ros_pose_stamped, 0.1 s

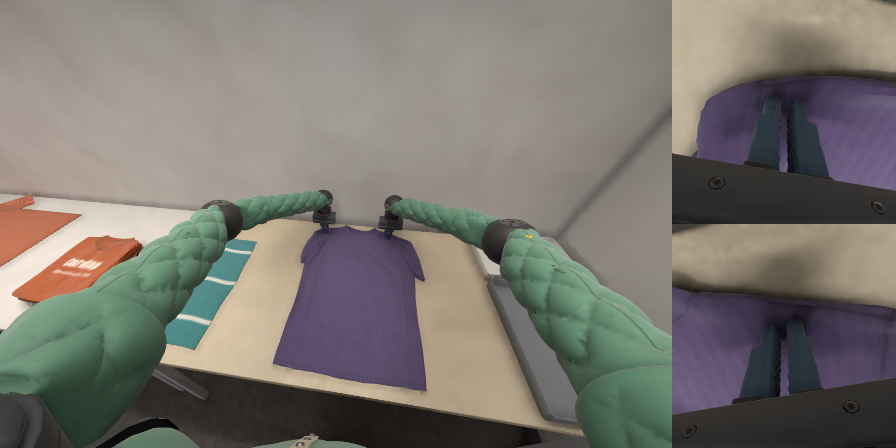R 999 -140 16, 4 0 -100, 1 -100 0, 8. L 998 182 18, 4 0 -100, -1 -100 0, 7. Base. Camera 155 12 821, 74 10 -66, 13 -99 0
right_pose: {position: {x: 0.9992, y: -0.1397, z: 0.0159}, orientation: {x: 1.000, y: 0.003, z: 0.022, w: 0.002}}
right_gripper: {position: 0.0077}
left_pose: {position: {x: 0.9976, y: 0.1816, z: 0.0178}, orientation: {x: 1.000, y: -0.006, z: 0.020, w: 0.002}}
left_gripper: {position: 0.0075}
base: {forward: 0.0000, left: 0.0000, turn_left: 0.000}

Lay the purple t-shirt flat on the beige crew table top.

right_pose: {position: {x: 0.9998, y: -0.1395, z: 0.0136}, orientation: {x: 1.000, y: 0.003, z: 0.022, w: 0.002}}
right_gripper: {position: 0.0089}
left_pose: {position: {x: 0.9972, y: 0.1815, z: 0.0155}, orientation: {x: 1.000, y: -0.006, z: 0.019, w: 0.002}}
left_gripper: {position: 0.0087}
base: {forward: 0.0001, left: 0.0000, turn_left: 0.000}
